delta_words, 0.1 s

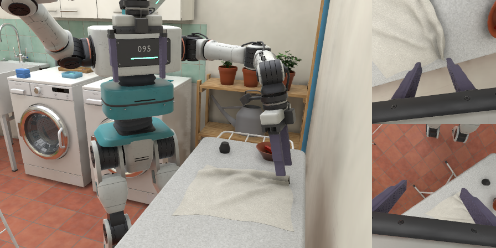R -132 179 889, 0 100 0, 91 0 42, 128. L 273 398 757, 21 97 -13, 50 0 86, 60. Camera 1345, 0 35 94, 100 -1 0

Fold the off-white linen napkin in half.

R right 0 L left 5 up 18 near 2 tipaway 0
